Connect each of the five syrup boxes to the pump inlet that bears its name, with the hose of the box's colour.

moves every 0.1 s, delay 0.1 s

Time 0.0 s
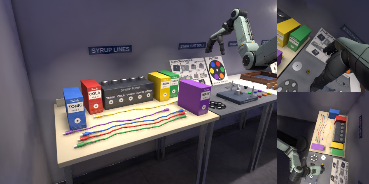C518 R631529565500600500458500591115t519487648i527625649m505626650r484626645e647531477

hold
R500497500
R500490500e500490500
R500482500e500482499
R500479499e500479499
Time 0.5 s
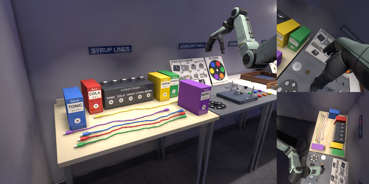C518 R631525565500600500458500591115t519487648i527625649m505626650r484626645e647529478

R500482499e500482499
R500488500e500487500
hold
hold
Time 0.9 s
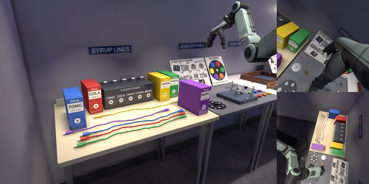C518 R631519564500600500458500591115t519487648i527625649m505626650r484626645e647521477

hold
hold
hold
hold
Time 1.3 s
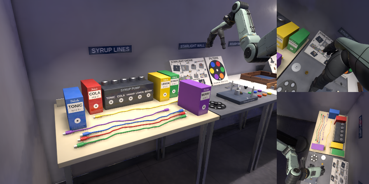C518 R631519565500600500458500591115t519487648i527625649m505626650r484626645e647521477

Ri498500500m500485500r500494501
Ri495500500m500453488r500468498
Ri494500499m502434460r501430472
Ri495500499m503448444r503433442
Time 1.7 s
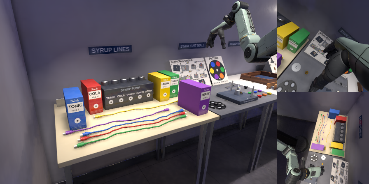C518 R631519565500600500458500591102t519487648i524625649m505591644r483603645e647521477

Rm503476455r507464443
Rr503492466
Rm500499494r499500489
Rr500499495
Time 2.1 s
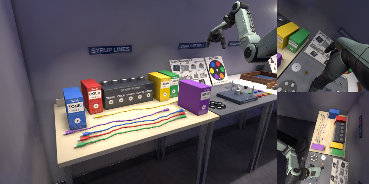C518 R631519565500600500458500591083t520487648i520625648m508553590r487549584e647521477

hold
hold
hold
hold
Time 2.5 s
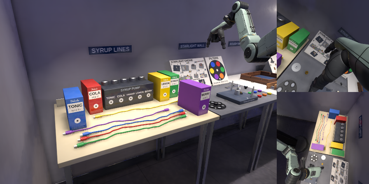C518 R631519565500600500458500591083t519487647i520625648m508552590r487548580e647521477

B500500501
B500500506
B501500512
B501500519
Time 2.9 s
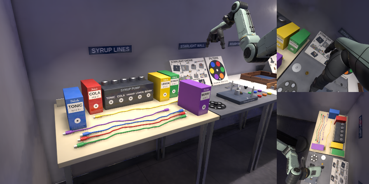C518 R629519564500600500457500590083t519487647i520625648m508552590r487548580e647521477

B501500525
R498500500 B501500531
B501500536
R499499499 B501500541
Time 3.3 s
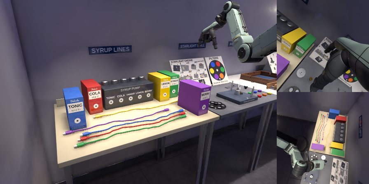C518 R612519562500600500449500586083t519487647i520625648m508552590r487548580e639521477

B502500546
B502500550
B502500555
R499500500 B503500558
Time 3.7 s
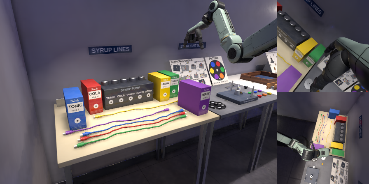C518 R584519554500600500437500578083t519487647i520625648m508552590r487548580e624521474

R499500499 B503500561
B502500563
B502500565
B503500567
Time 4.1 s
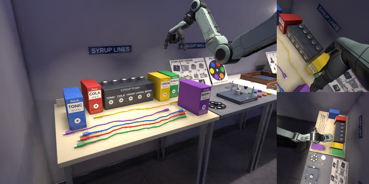C518 R550519538500600500423500564083t519487647i520625648m508552590r487548580e605521468

B503500567
B503500567
B503500567
B503500567
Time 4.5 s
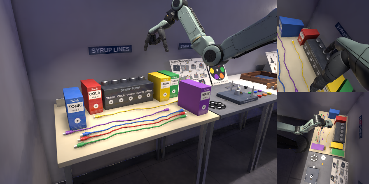C518 R514519510500600500410500545083t519487647i520625648m508552590r487548580e581521453

B502500565
B502500562
B502500559
B503500555
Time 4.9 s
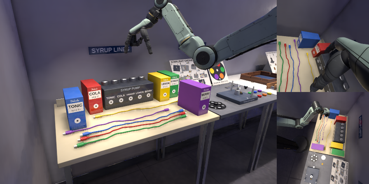C518 R492519485500600500404500528083t519487647i520625648m508552590r487548580e570521441

B503500552
B502500548
B501500544
B501500538
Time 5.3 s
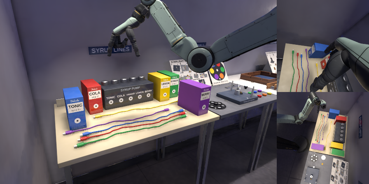C518 R476519459500600500401500513083t519487647i520625648m508552590r487548580e559521427

R501499501 B502500533
B502500527
B501500521
B500500515
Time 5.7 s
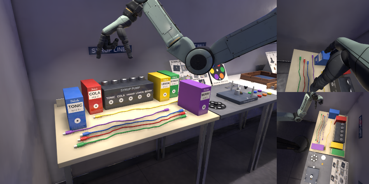C518 R468519441500600500400500503083t519487647i520625648m508552590r487548580e554520418

R502499501 B500500509
B501500502
R501500501 B507500496
B516500491
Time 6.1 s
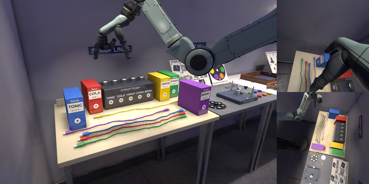C518 R467518438500600500400500501083t519487647i520625648m508552590r487548580e552520415

B527500487
B536499482
B543499478
R499501502 B549499477
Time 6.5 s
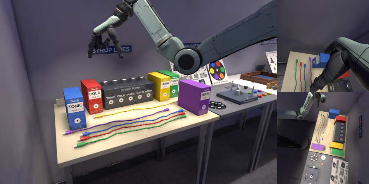C518 R457519447500600500400500506083t519487647i520625648m508552590r487548580e543521419

B554499475
B557499472
B558498471
B557498471
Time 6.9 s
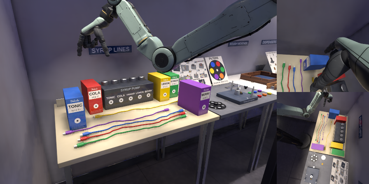C518 R439518464500600500401500514083t519487647i520625648m508552590r487548580e523521429

B554499474
B549499477
B543499478
B536499482
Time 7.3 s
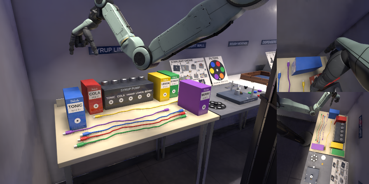C518 R423519482500600500402500522083t519487647i520625648m508552590r487548580e504520440

R501499499 B527499487
B517500492
R502498498 B507500497
hold
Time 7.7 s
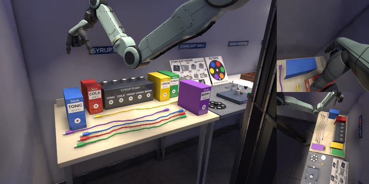C518 R416519490500600499403500526083t519487647i520625648m508552590r487548580e494520447

hold
hold
hold
hold
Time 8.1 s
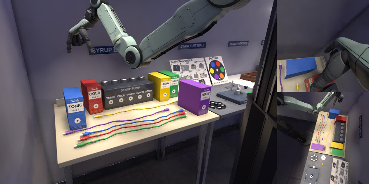C518 R417518490500600500403500526083t519487647i520625648m508552590r487548580e494521447

hold
hold
hold
hold
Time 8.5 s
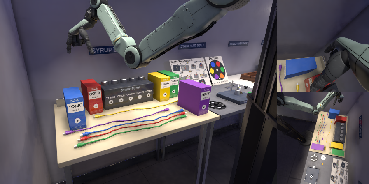C518 R417518490500600500403500526083t519487647i520625648m508552590r487548580e494521447

hold
hold
R508505503500501500500t500502501i499492502
R517510506501502499500t500505501i499488502
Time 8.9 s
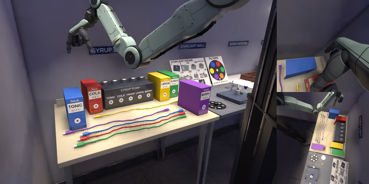C518 R417519490500600500403500526083t519487647i520625648m508552590r487548580e494521447

R527517511501504499500t500508501i500486501
R534524515501505499500t500510501i500488500
R539528518502506498500t500510500i500490500
R542529519503508497500i500490495
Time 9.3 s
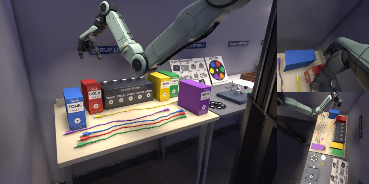C518 R430528496501600502405501532065t520496649i520607650m508552590r487548580e502528447

R543530519503509497500t500504499i500490490
R544531518502509497500t500503498i502490485
R544531518502509497500t499506500i502491486
R545530520503510496500t500508499i502491491
